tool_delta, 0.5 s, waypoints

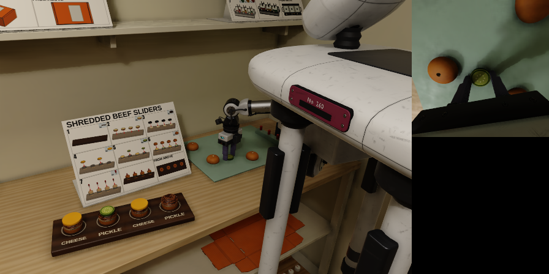R 114 652 1168, -1 100 0, 66 0 75, 43. Base. Camera 673, 1 43 90, 100 -2 0

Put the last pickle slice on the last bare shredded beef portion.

R498488446500500500498
